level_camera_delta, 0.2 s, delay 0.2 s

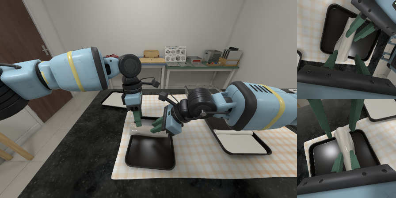R 25 336 272, -61 77 20, 22 -8 97, 21. L -38 299 287, 13 98 -17, 1 -18 -98, 53. Base. Head 0 35. Camera 395, 0 57 82, 100 0 0

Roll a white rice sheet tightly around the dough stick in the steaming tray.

R499500499499499500537 L499502500500501499500 B500500500
